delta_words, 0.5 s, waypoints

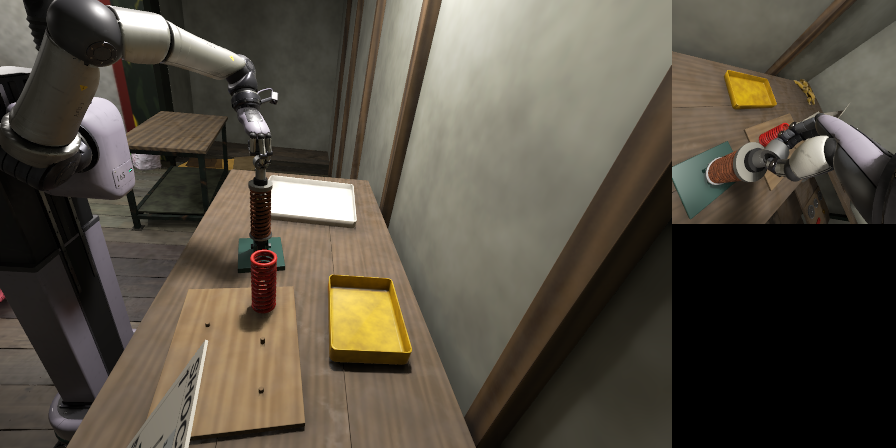R -147 262 708, 0 100 0, 53 0 -85, 15, tips 13 26 105, 20 54 106, 5 53 106, -8 34 56. Base. Camera 539, 6 50 86, 99 -12 0

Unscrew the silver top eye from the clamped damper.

R right 0 ccw 57 close 15t501517493i499490497m500491496r500500497 B500500500
